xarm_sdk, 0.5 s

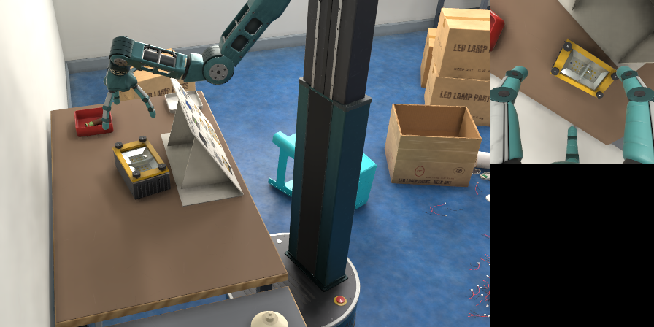R 487 -268 229, 0 0 -100, 10 99 0, 148, tips 0 -84 152, 73 42 153, -73 42 153. Base. Camera 1018 1181 1117, -45 -67 -58, -83 56 0
arm.set_servo_cartesian([486.5, -268.4, 229.2, 179.9, -0.1, 174.1])
arm.set_gripper_position(850)
arm.move_thumb(0.0, -84.5, 152.3)
arm.move_index(73.1, 42.2, 152.7)
arm.move_middle(-72.9, 42.1, 152.6)
base.move(0.0, 0.0, 0.0)

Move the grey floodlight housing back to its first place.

finish()
